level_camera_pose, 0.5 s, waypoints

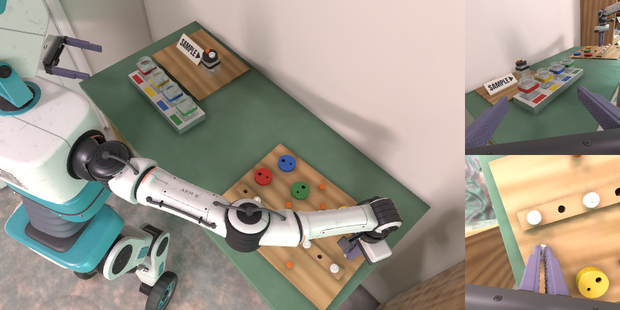R 322 975 301, 0 100 0, -34 0 94, 8. L -489 878 940, 97 21 -10, -10 0 -100, 128. Base. Camera 996, 0 84 54, 100 0 0
R581744325500600500466500594008 L378719485597521490490500400128 B500500500

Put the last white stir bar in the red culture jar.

R576733329500600500460500592006
